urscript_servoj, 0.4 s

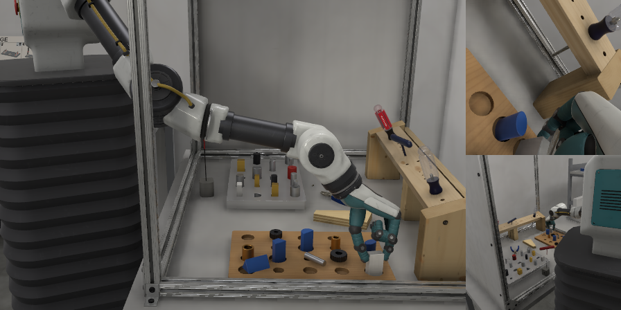R joints 20 40 51 33 -40 -13, 456 -642 831, -5 -22 -97, 98 -21 0, 11, tips 15 28 124, 16 65 125, 7 43 67, -10 40 59, -21 40 54. Torso joints 439. Base. Camera -86 -1372 1315, 33 89 -32, 94 -35 -1
servoj([0.3418, 0.6963, 0.8974, 0.5730, -0.6976, -0.2324])
rq_move(225)
set_thumb([0.015, 0.028, 0.124])
set_index([0.016, 0.065, 0.125])
set_middle([0.007, 0.043, 0.067])
set_ring([-0.010, 0.040, 0.059])
set_little([-0.021, 0.040, 0.054])
set_torso([0.439])
set_base([0.000, 0.000, 0.0000])

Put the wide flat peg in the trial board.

servoj([0.2772, 0.7539, 1.0552, 0.5770, -0.7876, -0.1405])
rq_move(255)
set_thumb([0.016, 0.042, 0.120])
set_index([0.017, 0.051, 0.122])
set_middle([0.007, 0.044, 0.063])
set_ring([-0.011, 0.042, 0.056])
set_little([-0.021, 0.041, 0.052])
set_base([0.000, 0.000, -0.0003])
